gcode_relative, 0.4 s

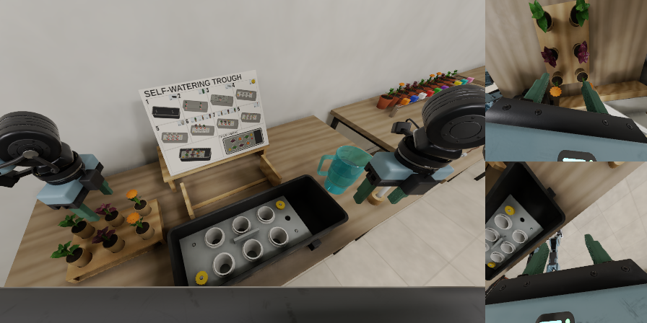R 349 -303 1073, 1 0 -100, 0 -100 0, 69. L 363 356 1026, 2 4 -100, 100 8 2, 63. Base. Head 0 46. Camera 131 0 1414, 70 0 -72, 0 -100 0

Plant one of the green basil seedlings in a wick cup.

T2 G91 G1 X-4.3 Y76.2 Z0.7 A-1.6 B0.5 C13.8 S66.4
